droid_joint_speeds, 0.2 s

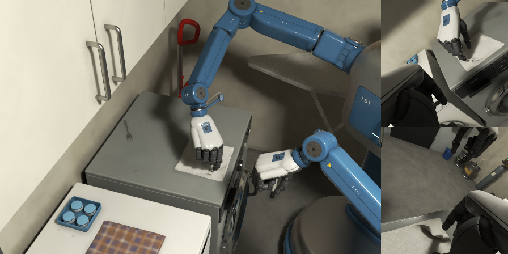R joints -66 129 47 98 141 -45 -70, 693 -261 901, 0 -1 -100, 8 100 -1, 33, tips 21 29 177, 21 105 179, 9 62 105, -14 57 94, -30 56 85. L joints 68 38 -63 123 62 -78 32, 629 19 987, 0 -1 -100, -71 71 -1, 26, tips 21 -34 176, 22 -100 178, 9 -62 106, -14 -57 94, -31 -56 85. Torso joints 322. Camera 1300 740 2044, -35 -68 -64, -89 46 0

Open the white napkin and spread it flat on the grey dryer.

[-0.01, 0.08, -0.05, 0.06, 0.07, -0.02, -0.24, 0.76, 0.000, 0.000, 0.000, 0.000, 0.000, 0.000, 0.000, 0.000, 0.000, 0.000, 0.000, 0.000, 0.000, 0.000, 0.000, 0.00, 0.00, 0.00, 0.00, 0.00, 0.00, 0.00, 0.81, 0.000, 0.000, 0.000, 0.000, 0.000, 0.000, 0.000, 0.000, 0.000, 0.000, 0.000, 0.000, 0.000, 0.000, 0.000, -0.001]
